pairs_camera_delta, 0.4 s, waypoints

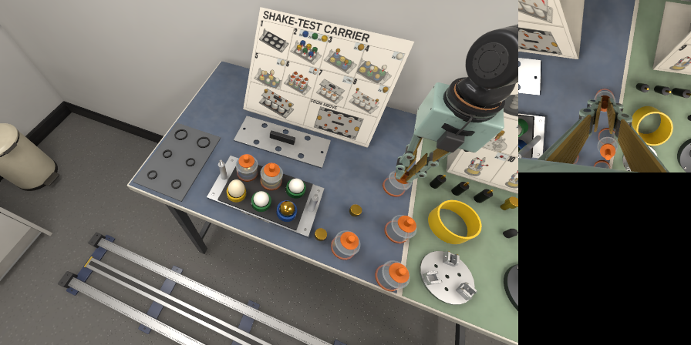R 381 -2 701, 0 52 86, 92 33 -20, 15. Base. Camera 680, 0 -52 -86

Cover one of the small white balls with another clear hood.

position x=-7 y=-42 z=-70 rotation rx=+0.1 ry=+0.1 rz=+0.0 grip=-6 | base forward=+0 left=+0 turn_left=+0.0
